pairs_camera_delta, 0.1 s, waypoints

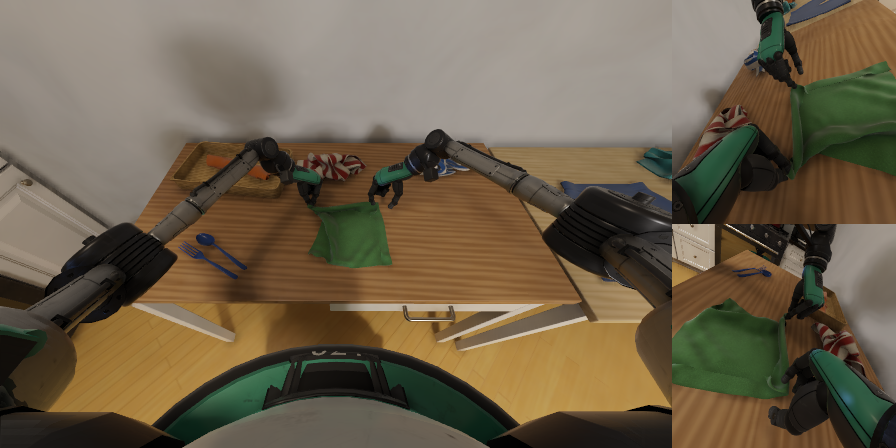R 140 -63 679, -4 71 71, -97 -20 15, 22, tips 15 21 125, 15 73 125, 7 43 74, -10 40 66, -22 39 59. L -75 -63 686, 0 71 70, -86 35 -36, 0, tips 6 -44 124, 18 -47 124, 6 -45 62, -10 -43 56, -22 -42 51. Base. Head 0 52. Camera 1375, 0 -58 -82

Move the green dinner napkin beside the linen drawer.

R: position x=+7 y=-8 z=-15 rotation rx=-0.3 ry=+0.3 rz=+0.0 grip=+1 thumb thumb_x=+0 thumb_y=+0 thumb_z=+0 index index_x=+0 index_y=+1 index_z=+0 middle middle_x=+0 middle_y=+0 middle_z=+0 ring ring_x=+0 ring_y=+0 ring_z=+0 little little_x=+1 little_y=+1 little_z=-1 | L: position x=+0 y=+0 z=+0 thumb thumb_x=+11 thumb_y=-19 thumb_z=-7 index index_x=+3 index_y=+16 index_z=-8 middle middle_x=+0 middle_y=+1 middle_z=+1 ring ring_x=+0 ring_y=+0 ring_z=+0 little little_x=+0 little_y=+0 little_z=+0 | base forward=+0 left=+0 turn_left=+0.0 | head pan=+0.9 tilt=-0.7
